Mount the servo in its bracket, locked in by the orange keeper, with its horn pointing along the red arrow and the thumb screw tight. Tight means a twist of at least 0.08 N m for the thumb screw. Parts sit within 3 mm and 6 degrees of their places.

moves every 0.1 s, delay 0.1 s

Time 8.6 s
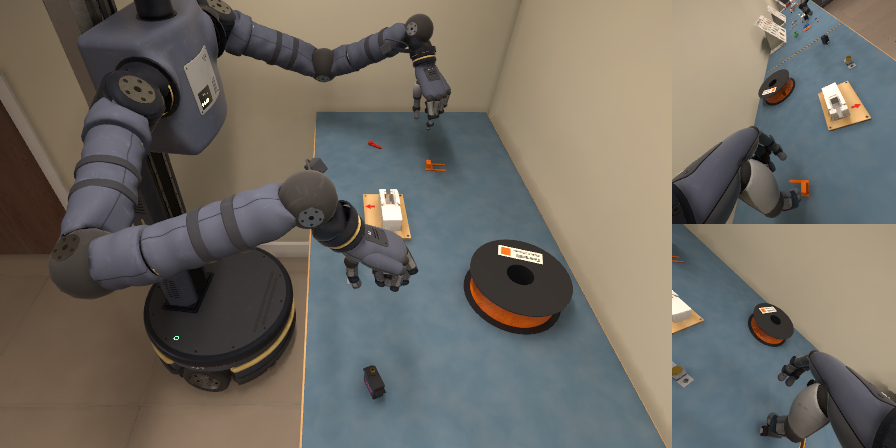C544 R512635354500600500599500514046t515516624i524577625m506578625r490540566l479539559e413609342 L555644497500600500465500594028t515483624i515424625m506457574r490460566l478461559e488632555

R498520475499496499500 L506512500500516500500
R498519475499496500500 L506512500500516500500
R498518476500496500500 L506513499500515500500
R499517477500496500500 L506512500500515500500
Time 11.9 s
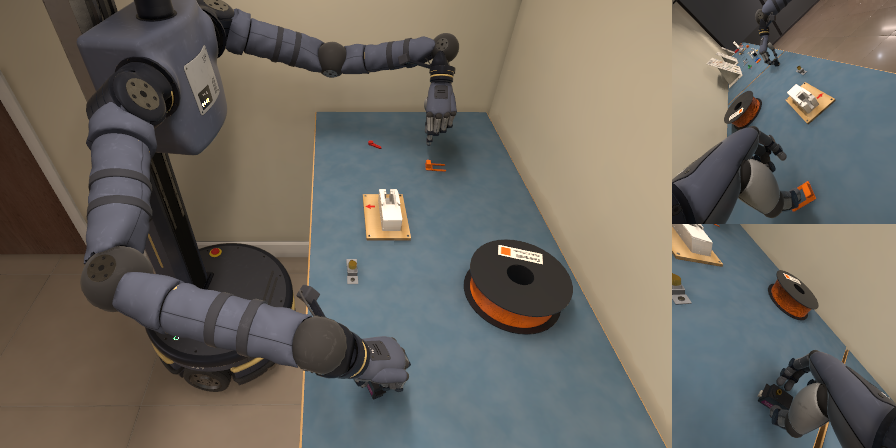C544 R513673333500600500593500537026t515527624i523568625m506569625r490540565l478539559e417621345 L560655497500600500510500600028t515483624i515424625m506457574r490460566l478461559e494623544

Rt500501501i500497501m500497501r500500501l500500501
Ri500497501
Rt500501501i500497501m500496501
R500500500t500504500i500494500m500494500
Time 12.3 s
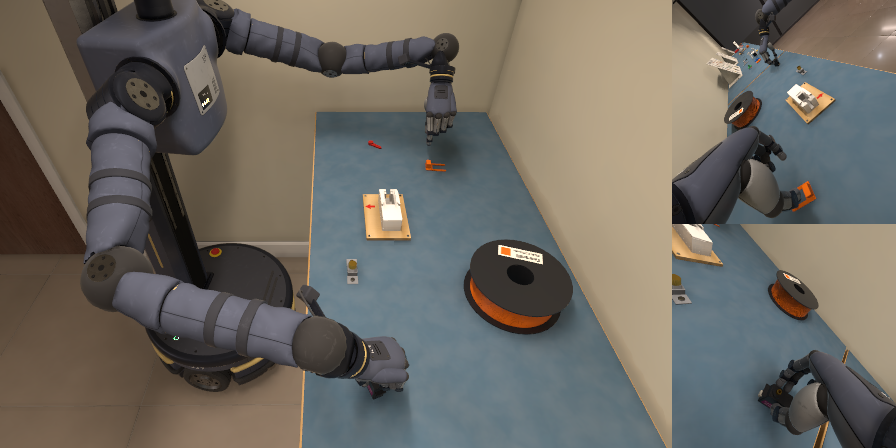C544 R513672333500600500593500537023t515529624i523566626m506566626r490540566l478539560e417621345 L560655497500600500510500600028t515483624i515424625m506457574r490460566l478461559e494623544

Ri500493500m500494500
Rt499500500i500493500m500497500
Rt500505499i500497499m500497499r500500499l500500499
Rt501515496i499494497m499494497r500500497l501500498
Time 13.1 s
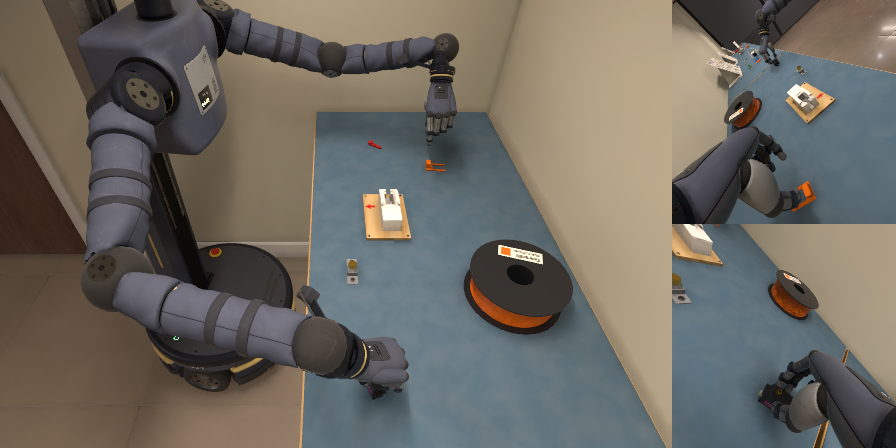C544 R513673333500600500593500537015t515532624i523561626m506561625r490540563l479539557e417621345 L560655497500600500510500600028t515483624i515424625m506457574r490460566l478461559e494623544

Rr500500497l501501498
Rr500500497l500500498
hold
Rr500501497l500500498
hold
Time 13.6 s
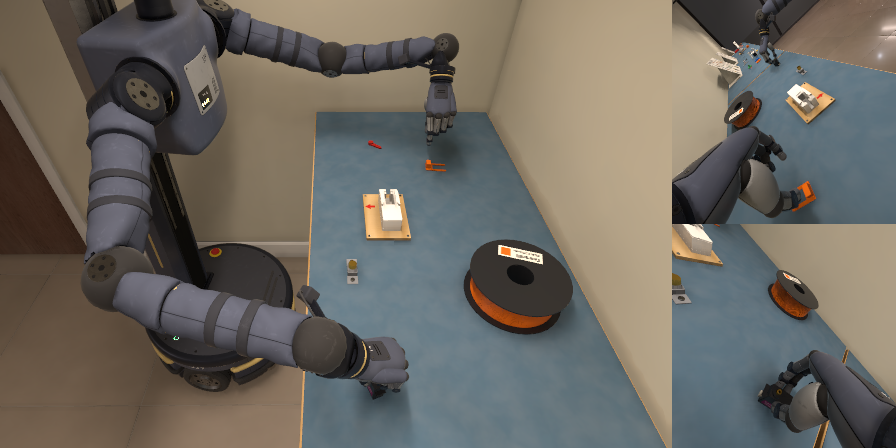C544 R513673333500600500593500537015t515532624i523561626m507561625r491540559l479539554e417621345 L560655497500600500510500600028t515483624i515424625m506457574r490460566l478461559e494623544

R500498500
R501489500500501500500r499501499l500501499
R501479502500502500500
R502473505500502500500
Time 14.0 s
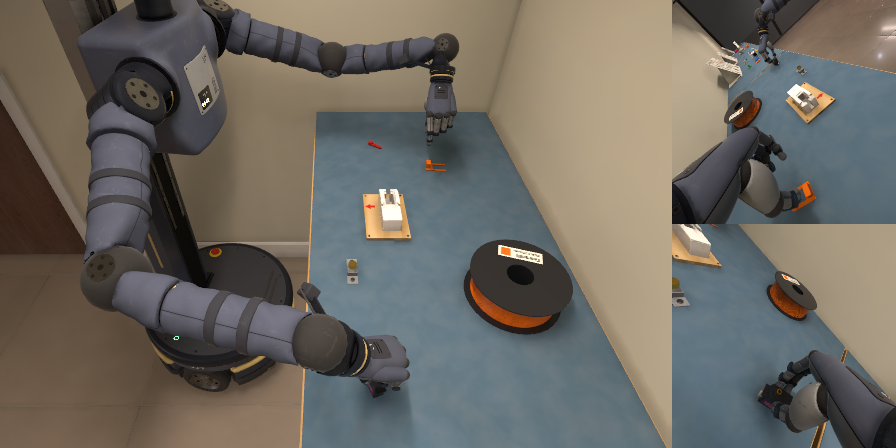C544 R513670333500600500593500536015t515532624i523561626m507561625r490541557l479540552e417621345 L560655497500600500510500600028t515483624i515424625m506457574r490460566l478461559e494623544

R502473510500503500500r500501499l500501499
R503474518500503500500
R504477526500504500500
R506482533500504500500
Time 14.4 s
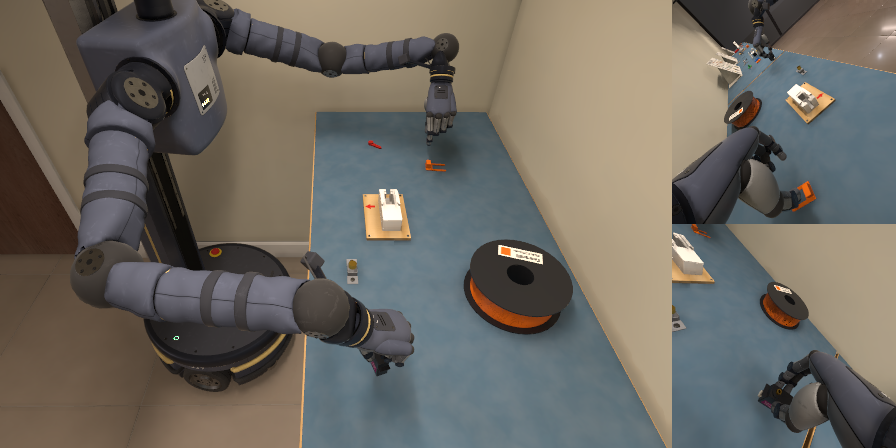C544 R514659339500600500595500532015t515532624i523561626m507561625r490542556l478541551e415617344 L560655497500600500510500600028t515483624i515424625m506457574r490460566l478461559e494623544

R507487536501504500500
R507493537501503500500
R506498536500503500500
R504500535500503500500e504501502
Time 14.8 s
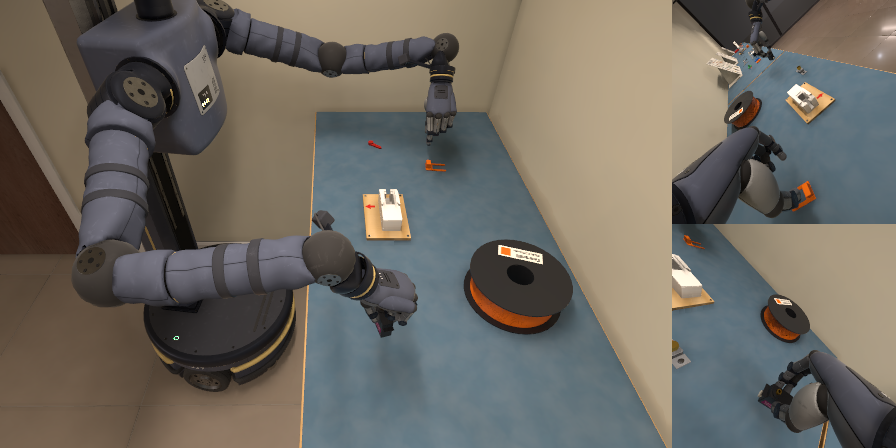C544 R517654354500600500596500527015t515532624i523561626m507561625r490542556l478541551e416617344 L560655497500600500510500600028t515483624i515424625m506457574r490460566l478461559e494623544

R503499535500503500500
R503499535500503500500
R503500535500503500500
R505500534501503500500
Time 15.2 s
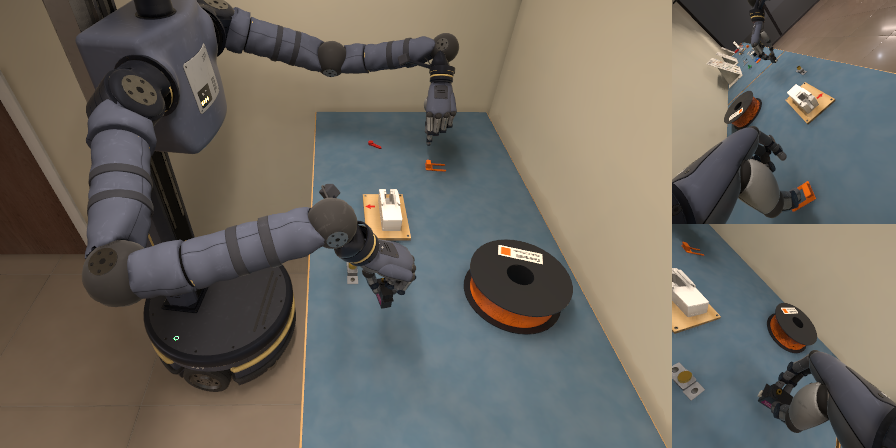C544 R519654369500600500598500522015t515532624i523561626m507561625r490542556l478541551e419618345 L560655497500600500510500600028t515483624i515424625m506457574r490460566l478461559e494623544

R505500534501503500500
R505500536500503500500
R504501537500503500500
R504500536500503500500
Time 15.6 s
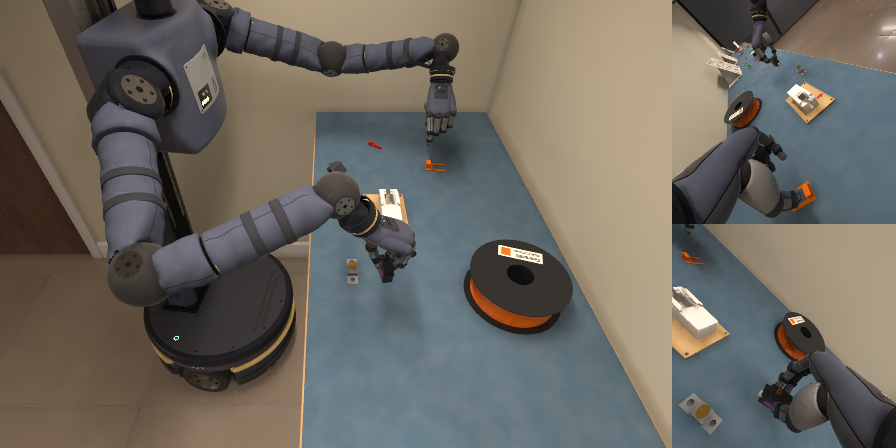C544 R521654384500600500598500517015t515532624i523561626m507561625r490542556l478541551e425622348 L560655497500600500510500600028t515483624i515424625m506457574r490460566l478461559e494623544

R505500535500503500500
R505500536500503500500
R505501537500503500500
R505500537499503500500
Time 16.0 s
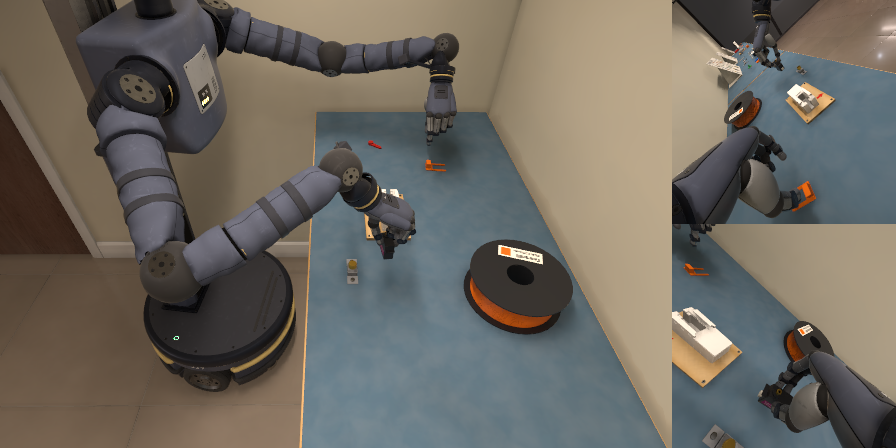C544 R523655400500600500599500513015t515532624i523561626m507561625r490542556l478541551e433627353 L560655497500600500510500600028t515483624i515424625m506457574r490460566l478461559e494623544

R505500538500503500500
R506500537500503500500e524506518
R506500536500503500500
R505500535500503500500
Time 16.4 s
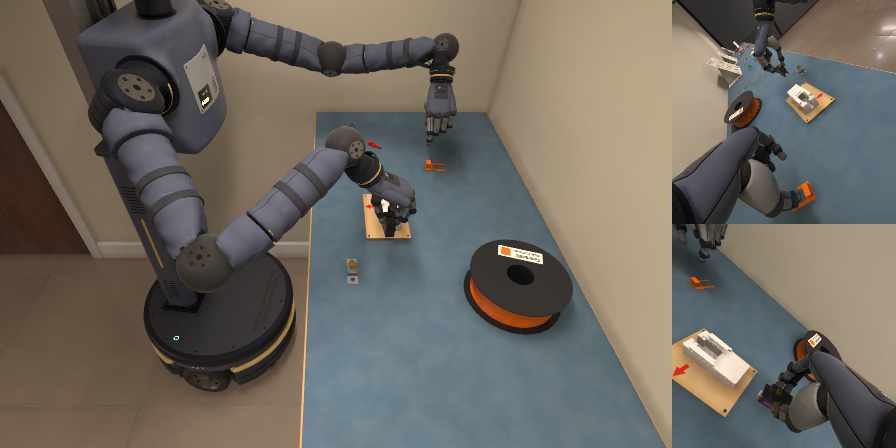C544 R526655416500600500600500508015t515532624i523561626m507561625r490542556l478541551e443631361 L560655497500600500510500600028t515483624i515424625m506457574r490460566l478461559e494623544

R503500536500503500500
R504499538500503500500
R506499540500502500500
R506500541500502500500
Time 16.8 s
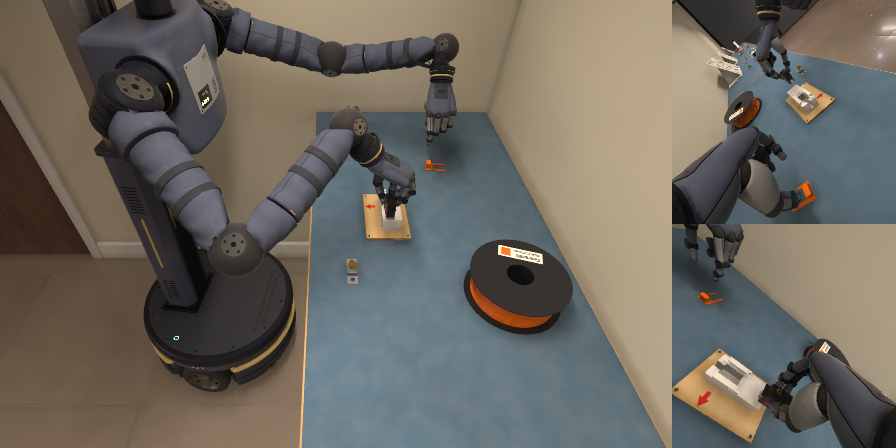C544 R528655432500600500600500503015t515532624i523561626m507561625r490542556l478541551e453633371 L560655497500600500510500600028t515483624i515424625m506457574r490460566l478461559e494623544

R505502540
R503504533500501499500
R501506523500501499500
R500509512 L499499500
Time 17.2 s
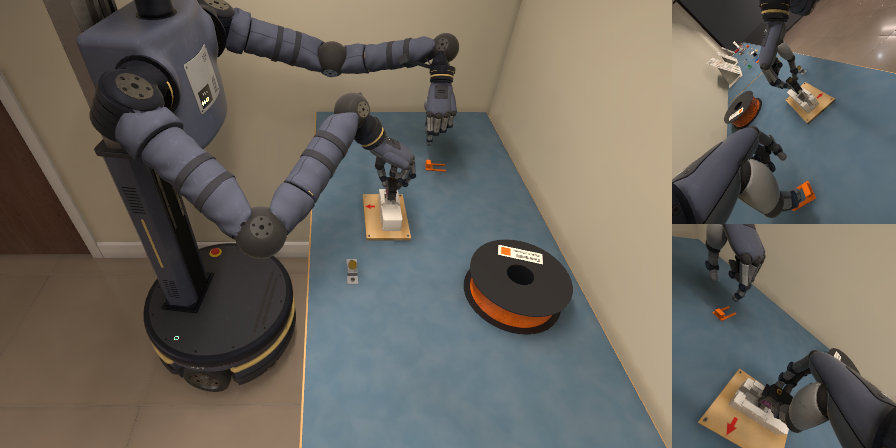C544 R530656447500600500600500501015t515532624i523561626m507561625r490542556l478541551e462635383 L560655497500600500510500600028t515483624i515424625m506457574r490460566l478461559e494623544

R500509505500501500500
R500506501
L500500500
R500500500
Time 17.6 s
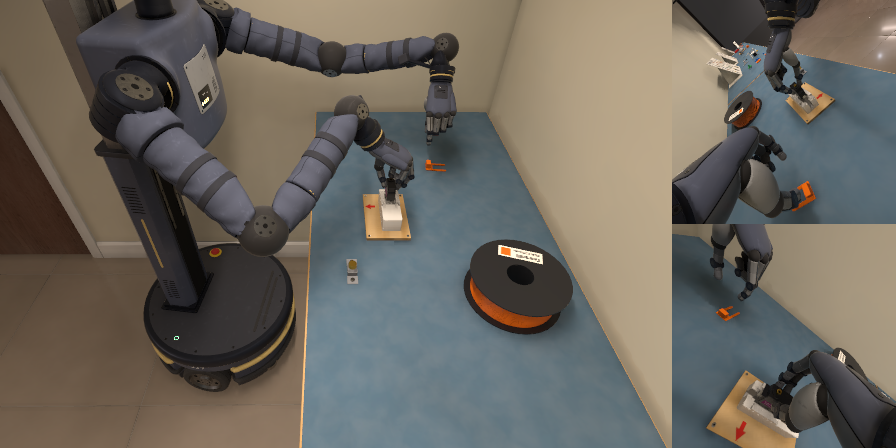C544 R530659450500600500600500500015t515532624i523561626m507561625r490542556l478541551e462637386 L560655497500600500510500600028t515483624i515424625m506457574r490460566l478461559e494623544

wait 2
R500501500
R500502501
R500503501
R500504500
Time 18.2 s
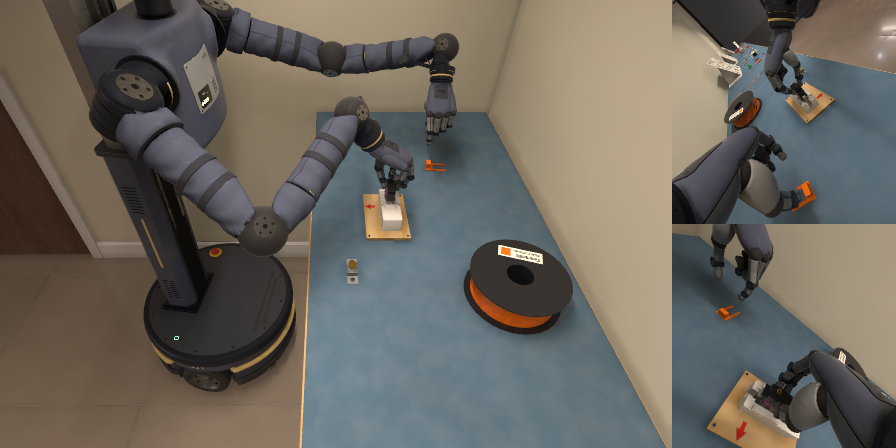C544 R530660450500600500600500500015t515532624i523561626m507561625r490542556l478541551e462638386 L560655497500600500510500600028t515483624i515424625m506457574r490460566l478461559e494623544

R500504500
R500503500t503523492r500501500
R499503501
R499503501
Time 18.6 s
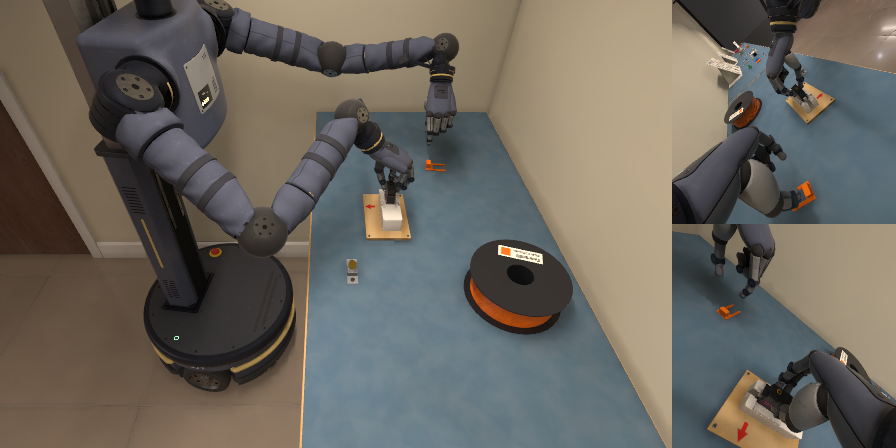C544 R531661450500600500600500500015t515532624i523561626m507561625r490542556l478541551e462638386 L560655497500600500510500600028t515483624i515424625m506457574r490460566l478461559e494623544

R500503500
R500504500e500498498
R500504500
R500503500
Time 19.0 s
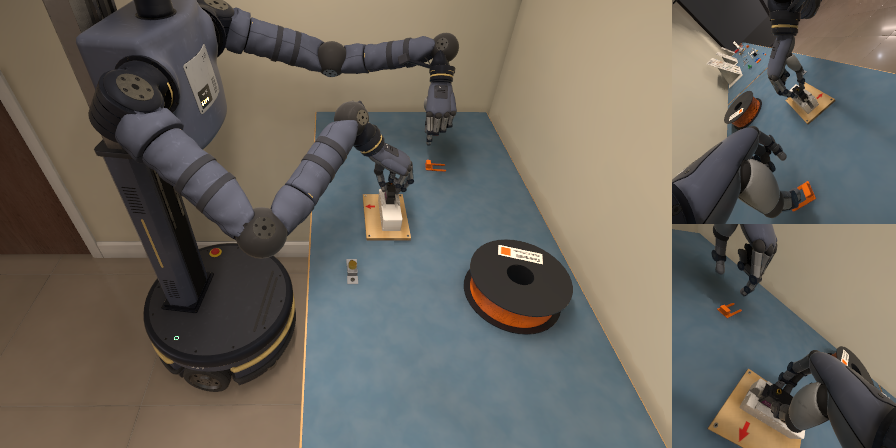C544 R530663450500600500600500500015t516532624i523561626m507561625r490543556l478541551e462638386 L560655497500600500510500600028t515483624i515424625m506457574r490460566l478461559e494623544

R500503500
R500504500
R500504500
R500503500
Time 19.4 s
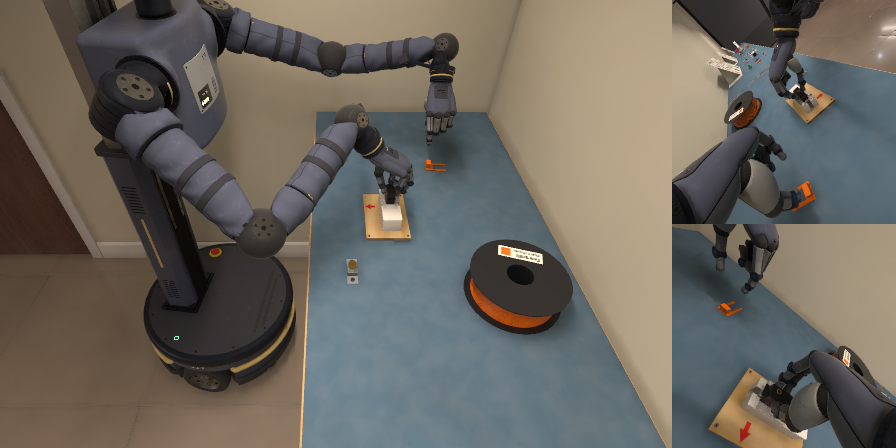C544 R531664450500600500600500500015t516532624i523561626m507561625r490543556l478541551e461639386 L560655497500600500510500600028t515483624i515424625m506457574r490460566l478461559e494623544

hold
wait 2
R500500500
R500501500
R500502500
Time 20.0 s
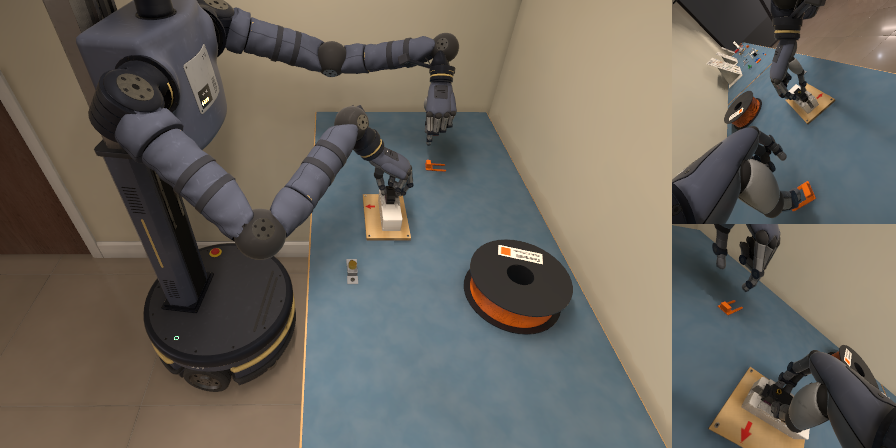C544 R531665450500600500600500500015t516532624i523561626m507561625r490543556l478541551e461639386 L560655497500600500510500600028t515483624i515424625m506457574r490460566l478461559e494623544

R500503500
hold
R500500500
hold
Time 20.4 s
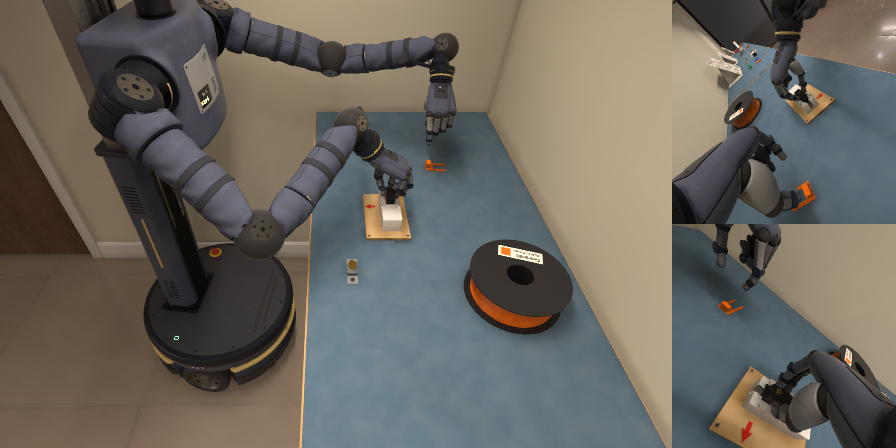C544 R531666450500600500600500500015t516532624i523561626m507561625r490543556l478541551e461639386 L560655497500600500510500600028t515483624i515424625m506457574r490460566l478461559e494623544

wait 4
Rt502519494i499491497m499492497
Rt501507498i500496499m500497499
Rt500499500i500501500m500501500
Rt500498500i500502500m500502500
R500500500t500497500i499503500m500503500
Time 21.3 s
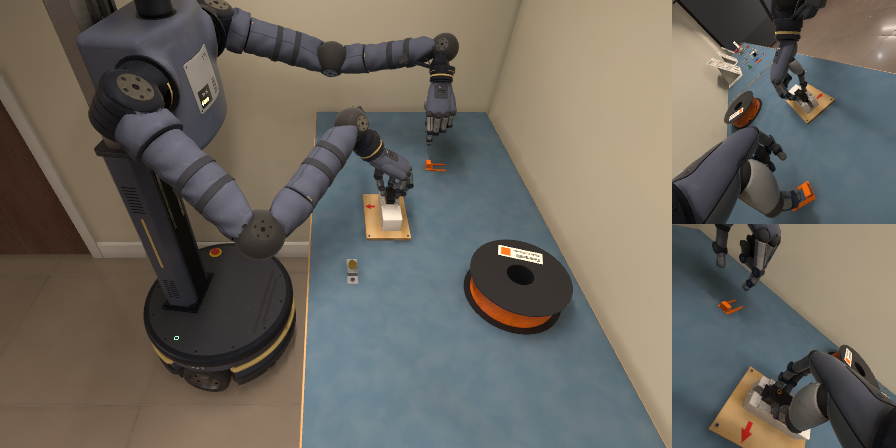C544 R531666450500600500600500500018t516530625i524562626m507562626r490543556l478541551e461639386 L560655497500600500510500600028t515483624i515424625m506457574r490460566l478461559e494623544

Rt500496500i500504500m500504500
Rt500493500i500509500m500507500r500500503l501498502
Rt500493500i500507500r500499504l500498505
Rt500496500i500504500r500498507l500499504
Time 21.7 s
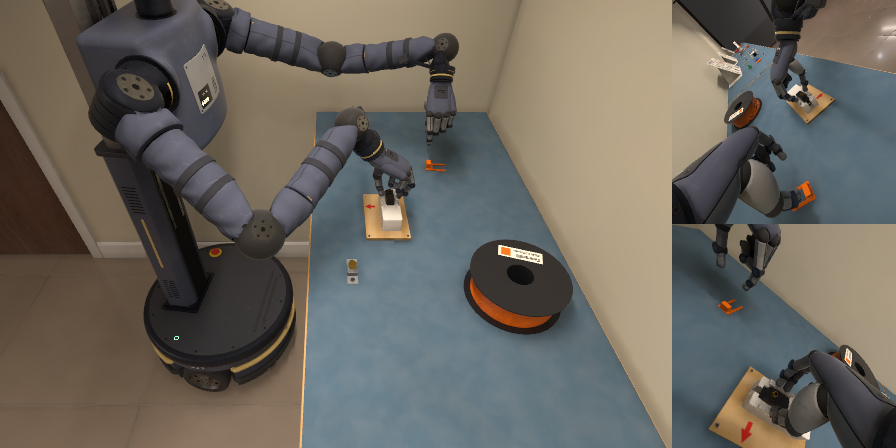C544 R531666450500600500600500500029t515524624i524569626m507568626r490543558l479540552e461639386 L560655497500600500510500600028t515483624i515424625m506457574r490460566l478461559e494623544

Rt499500500l500500503
Rt500501500r499500503
Rr500500502l500500502
R500499500t500501500r500500502
R500497500l500500502
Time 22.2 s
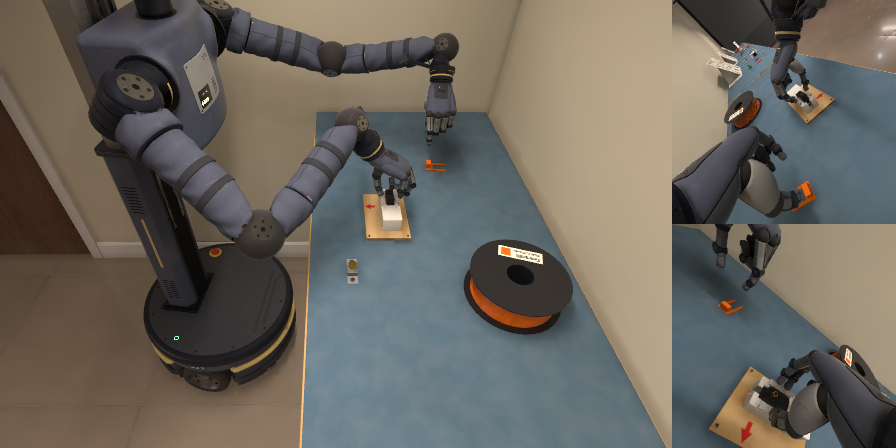C544 R531666450500600500600500500033t515523624i524571626m507570626r490541564l478540556e461639386 L560655497500600500510500600028t515483624i515424625m506457574r490460566l478461559e494623544

R500494501r500499501
R500492501r500499501l501500502
R500491500
R499494500
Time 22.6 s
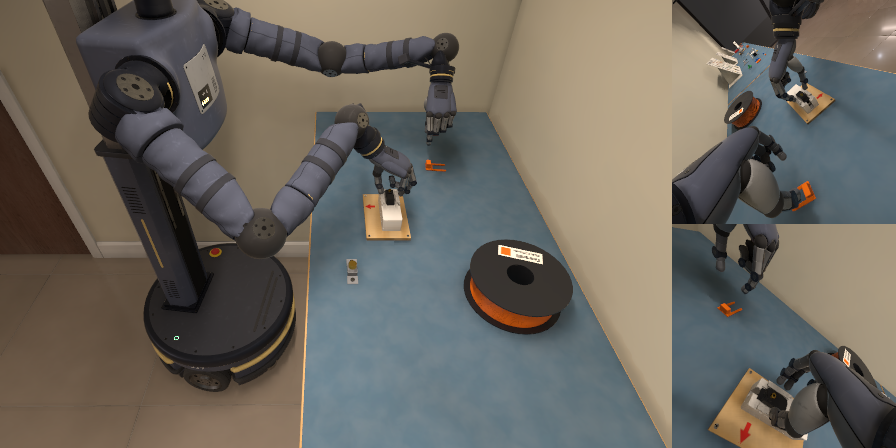C544 R531664450500600500600500500032t515523624i524571626m507570626r490540566l478539559e461639386 L560655497500600500510500600028t515483624i515424625m506457574r490460566l478461559e494623544

hold
hold
hold
R500490498 L501504501t500498500i500501500
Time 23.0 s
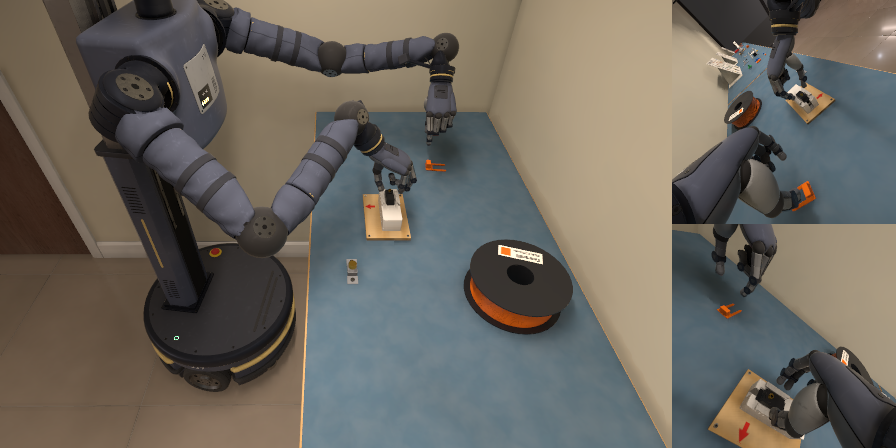C544 R531662450500600500600500500032t515523624i524571626m507570626r490540566l479539559e462638386 L560655497500600500510500600028t515483624i515424625m506457574r490460566l478461559e494623544

R500480496 L503508501t500490499i500508499m500500499r500500499
R499479491500498500500 L504512502t500497500i500503500m500500499r499500500
R497485486500497501500 L504513502t500492499i500508499r500500499
R496489478500496500500 L504514502t501483496i502516496m500500497r500500497l501500497
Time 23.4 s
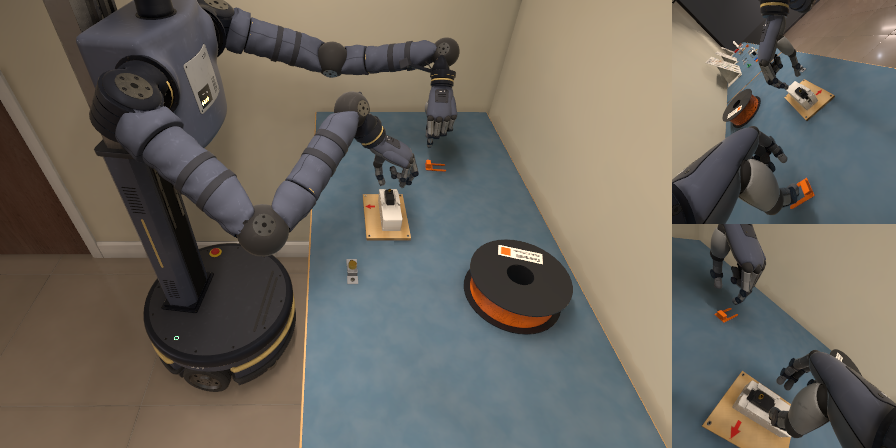C544 R530655447500600500600500502032t515523624i524571626m507570626r490540566l479539559e463636385 L561659498499600500510500600020t515477624i515429625m506457574r490460566l478461559e494623543

R494491473500495500500 L504514502t500502500i500499500m500500501r500500501l501500500
R492495467500495500500 L504514502r500500501l500500501
R490497462500495500500 L504515501t499511502
R488497459500495500500 L502515500i499496501
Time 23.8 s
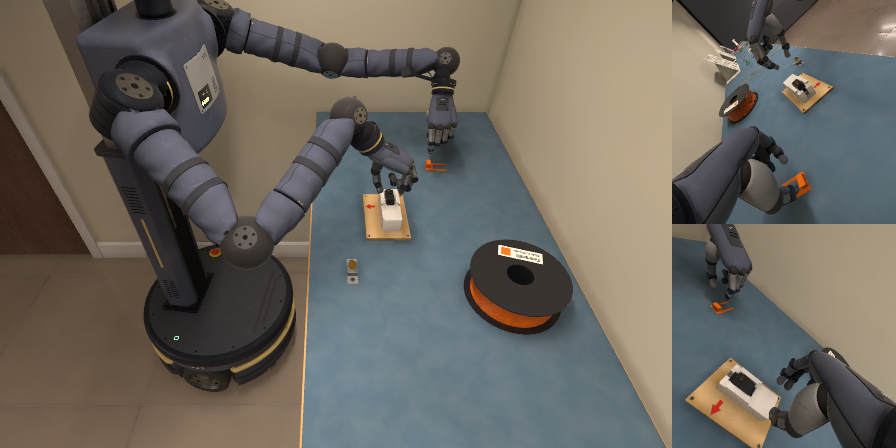C544 R527652435500600500600500509032t515523624i524571626m507570626r490540566l479539559e457634375 L563665499499600500510500600018t515477624i516430625m506457574r490460566l479461559e494623541

R487496458500495501500 L501514500
R487497458500495501500e470488468 L501514500
R488498459500495500500 L501515501
R490499460500496500500 L501515500
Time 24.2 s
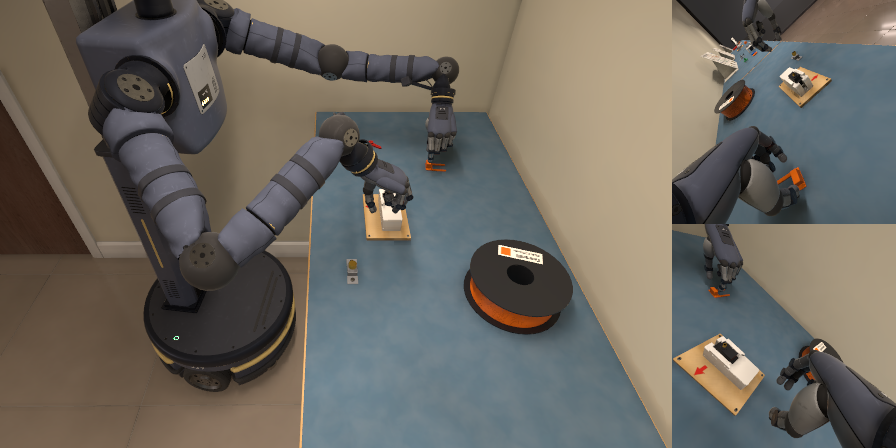C544 R522651417500600500599500517032t515523624i524571626m507570626r490540566l479539559e445630362 L564671498499600500510500600022t515479624i515427625m506457574r490460566l478461559e494623539

R491500462500496500500 L500513500
R490500463500495500500 L500510501
R488500463500495500500 L500507501
R487501465500496501500 L500503500
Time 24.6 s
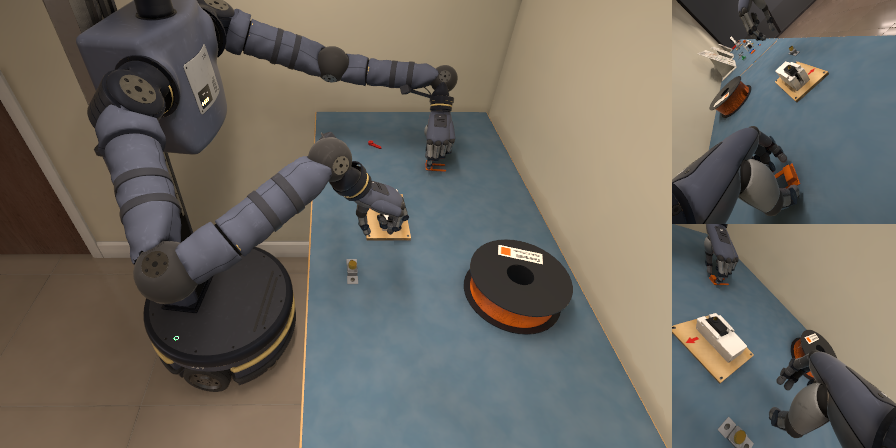C544 R517651400500600500597500524032t515523624i524571626m507570626r490540566l479539559e432625352 L564677499499600500510500599022t515479624i515427625m506457574r490460566l478461559e494624538

R487501466500496501500
R488501466500496500500
R489501465500496500500
R489501464500496500500
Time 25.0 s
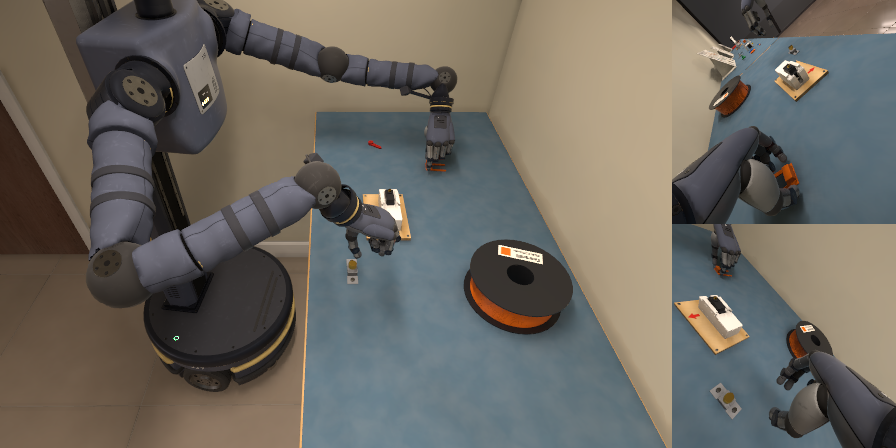C544 R512651385500600500596500530032t515523624i524571626m507570626r490540566l479539559e419619345 L564677499500600500510500600022t515479624i515427625m506457574r490460566l478461559e494624537

R489500465500496500500
R490501467500496500500
R491501470500496500500
R492501476500497500500
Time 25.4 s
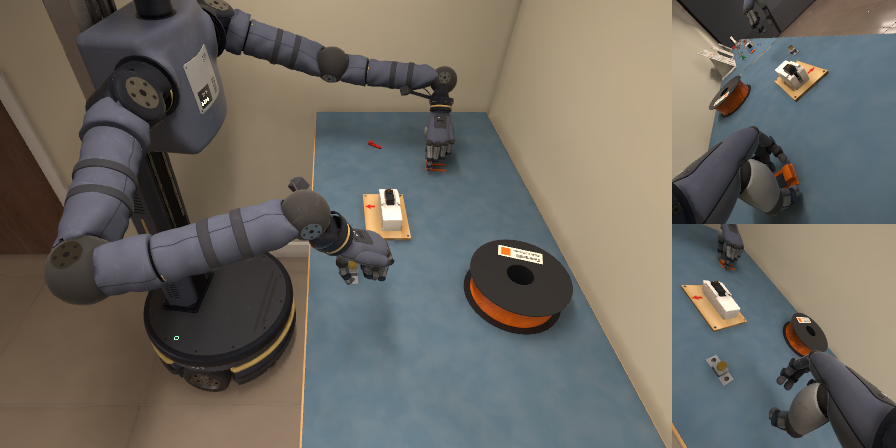C544 R507652371500600500594500535032t515523624i524571626m507570626r490540566l479539559e410613342 L564677499500600500510500600022t515479624i515427625m506457574r490460566l478461559e494624537

R494501483500498500500
R497500491
hold
R500500500
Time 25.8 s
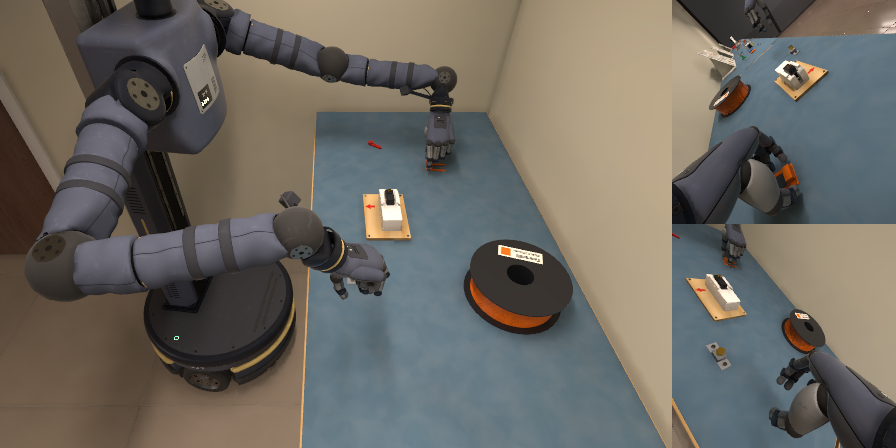C544 R505652364500600500593500538032t515523624i524571626m507570626r490540566l479539559e406609341 L564677499500600500510500600022t515479624i515427625m506457574r490460566l478461559e494624537

hold
Lt500497500i500503500
L500502500t501493499i501507499m500500499
L500503500t500497500i500503500m500499500
L500502500t500493499i500507499m500500499r500500499l501500499
Lt499502500i499499500m500500501r500500501l501500500
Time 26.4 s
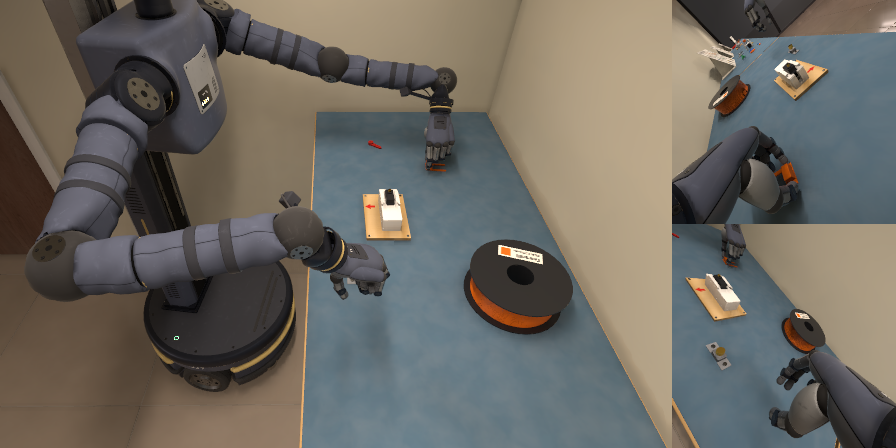C544 R505652364500600500593500538032t515523624i524571626m507570626r490540566l479539559e406609341 L564678499500600500510500600016t515474624i516432625m506456574r490460566l478461559e494624537

hold
Lt500503501r500500501l500500501
Lt500498501i500503501
Lt500496500i500504500
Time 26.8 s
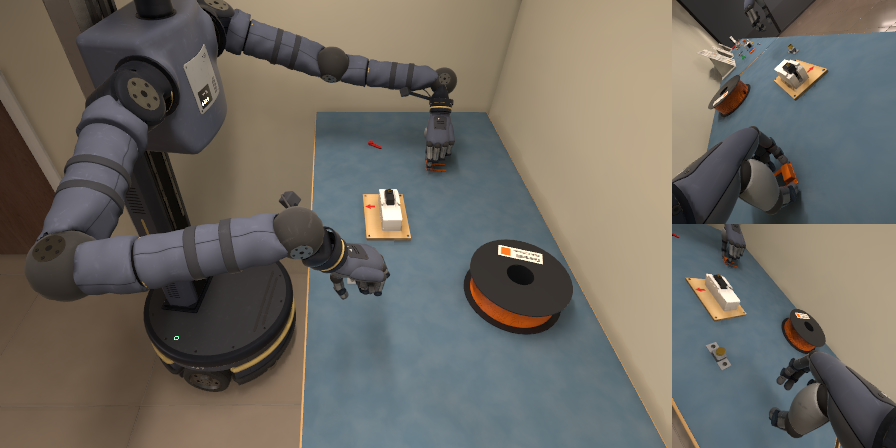C544 R505652364500600500593500538032t515523624i524571626m507570626r490540566l479539559e406609341 L564678499500600500510500600017t515476624i515431625m506457575r490460566l479461560e494624537

Lt500494500i500505500
Lt500495500i500506500
Lt500496500
Lt500497499i500504499r500500499
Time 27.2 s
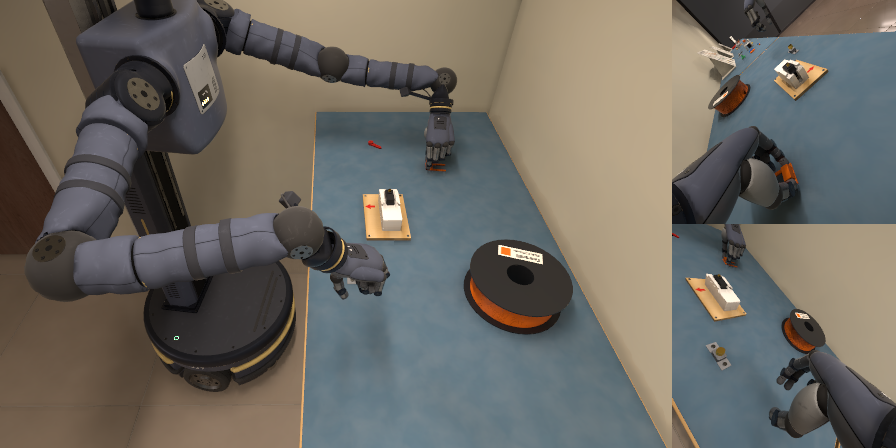C544 R505652364500600500593500538032t515523624i524571626m507570626r490540566l479539559e406609341 L564678499500600500510500600009t515471625i515436626m506457575r490460567l479461560e494624537

Lt501490497i502510496m500500497r500500497l500500498
Lt502482494i503517493
R500500500 Lt502480493i503518493m500500497r500500497l501500497
Lt502480493i503518493m500500497r500500497
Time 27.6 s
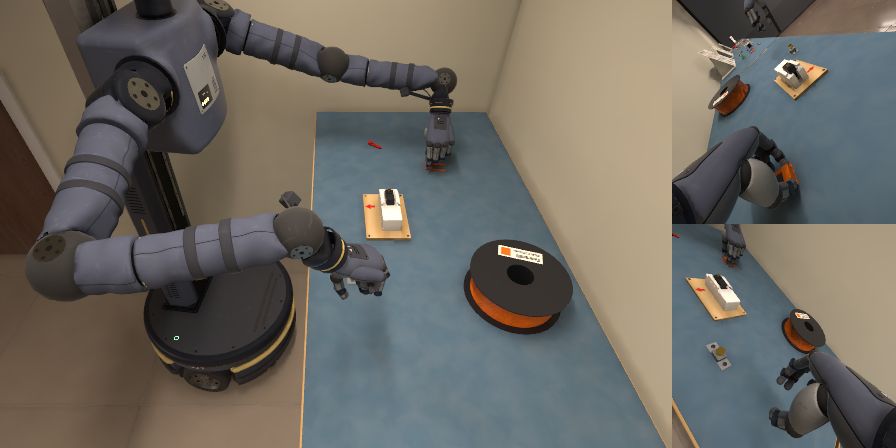C544 R505652364500600500593500538032t515523624i524571626m507570626r490540566l479539559e406609341 L564678499500600500510500600008t515470624i515438625m506456572r490460564l479461558e494624537

Lm500500497r500500497l501499497
Lt502481494m500500497r500500497
Lm500500497r500500497l500500498
Lm500500497r500500497l500500498
